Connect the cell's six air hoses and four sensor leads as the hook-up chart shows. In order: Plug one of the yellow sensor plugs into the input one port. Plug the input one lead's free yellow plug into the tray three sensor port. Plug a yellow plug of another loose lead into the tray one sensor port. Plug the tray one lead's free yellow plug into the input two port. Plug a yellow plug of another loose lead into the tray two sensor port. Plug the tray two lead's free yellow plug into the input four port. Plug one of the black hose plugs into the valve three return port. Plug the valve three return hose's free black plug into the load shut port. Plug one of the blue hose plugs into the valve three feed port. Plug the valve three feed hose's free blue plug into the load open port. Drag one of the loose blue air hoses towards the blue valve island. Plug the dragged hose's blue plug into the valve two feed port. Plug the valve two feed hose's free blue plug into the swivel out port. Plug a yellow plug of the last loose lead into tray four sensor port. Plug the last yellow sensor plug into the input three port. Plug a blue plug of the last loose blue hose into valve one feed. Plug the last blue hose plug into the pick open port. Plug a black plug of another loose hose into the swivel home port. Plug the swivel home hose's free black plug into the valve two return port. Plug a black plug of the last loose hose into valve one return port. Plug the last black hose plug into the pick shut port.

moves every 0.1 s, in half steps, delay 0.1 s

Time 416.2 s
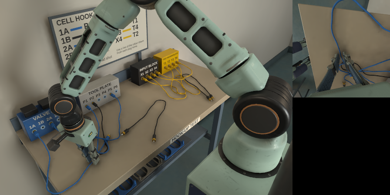C533 R447649385508598516410500544016e500516384

R500502500500500500492
R502502500500500500486
hold
hold
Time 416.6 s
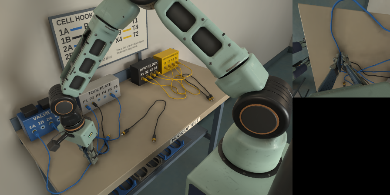C533 R447650385508598516410500544003e500516384

hold
hold
hold
hold
hold
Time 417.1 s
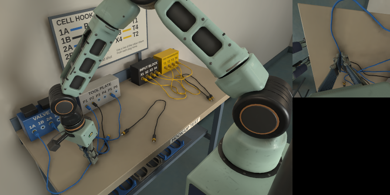C533 R447649385508598516410500544003e500516384

R496494486
R492490472
R488486458500498500500
R486484450500496500500
